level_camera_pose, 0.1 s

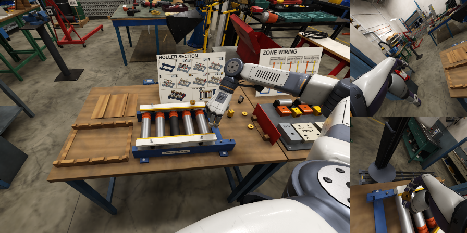R 177 483 425, 0 100 0, -60 0 -80, 23, tips 15 27 124, 23 65 125, 6 65 125, -10 42 56, -22 41 51. L -530 172 88, -19 91 38, 41 42 -81, 96, tips 15 12 123, 21 -106 124, 4 -106 125, -13 -107 122, -28 -104 102. Base. Camera 656, 0 72 69, 100 0 0
R544621356500600500440500420023t500500500i500500500m500500500r500500500l500500500 L368543272481591538541542419096t500500500i500500500m500500500r500500500l500500500 B500500500

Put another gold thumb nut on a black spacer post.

R538621352500600500454500411008t501511497i499494498m500495498r499500500l501500500
